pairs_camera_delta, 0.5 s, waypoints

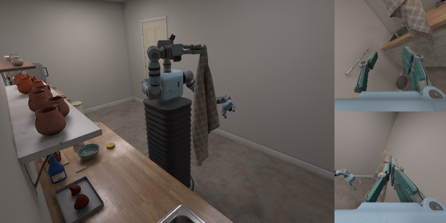R 158 -317 914, 97 -15 19, 19 -1 -98, 1. L 454 9 1313, -23 48 -85, -71 51 49, 65. Camera 1678, -4 -92 -39

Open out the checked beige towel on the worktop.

R: position x=+45 y=-71 z=+16 rotation rx=+8.2 ry=-2.9 rz=-7.8 grip=+3 | L: position x=-38 y=-4 z=+17 rotation rx=-6.0 ry=-8.7 rz=+18.9 grip=-8
